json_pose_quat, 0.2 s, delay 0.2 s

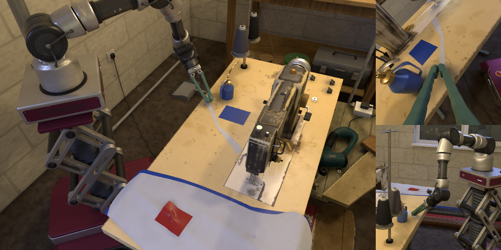R 594 -2 26, 22 -73 -65, -97 -10 -23, 0. Camera 264 -966 856, 16 70 -70, 96 -28 -5
{"arm": {"position": [0.594, -0.002, 0.026], "rotation": [0.195, 0.641, -0.644, 0.370], "gripper": 0.000}}

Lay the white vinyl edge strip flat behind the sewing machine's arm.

{"arm": {"position": [0.588, 0.017, 0.090], "rotation": [0.193, 0.641, -0.645, 0.369], "gripper": 0.040}}
